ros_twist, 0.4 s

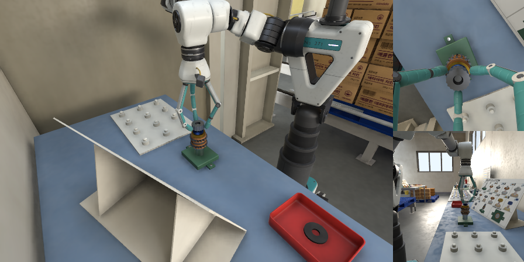R 507 -171 136, 0 0 -100, 44 -90 0, 42, tips 0 -27 199, 23 14 199, -25 13 200. Base. Camera 886 230 490, -56 -60 -57, -71 71 -6

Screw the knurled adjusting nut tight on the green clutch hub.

twist: {linear: {x: 0.001, y: 0.000, z: 0.001}, angular: {x: 0.00, y: -0.02, z: 2.18}}
gripper: {position: 0.046}
thumb: {thumb_x: 0.000, thumb_y: 0.000, thumb_z: 0.000}
index: {index_x: 0.003, index_y: -0.001, index_z: 0.000}
middle: {middle_x: 0.000, middle_y: 0.000, middle_z: 0.000}
cmd_vel: {linear: {x: 0.000, y: 0.000}, angular: {z: 0.000}}
